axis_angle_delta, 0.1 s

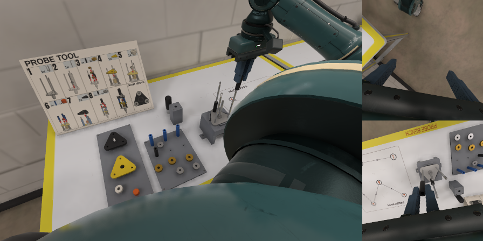R 267 -489 1075, 0 0 -100, 33 94 0, 13. L 278 361 982, 0 -1 -100, -29 96 -1, 110. Base. Head -45 49. Camera 85 -55 1369, 47 -47 -75, -70 -71 0

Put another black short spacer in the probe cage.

right position: 0.0 0.0 -0.4; gripper: 0.0
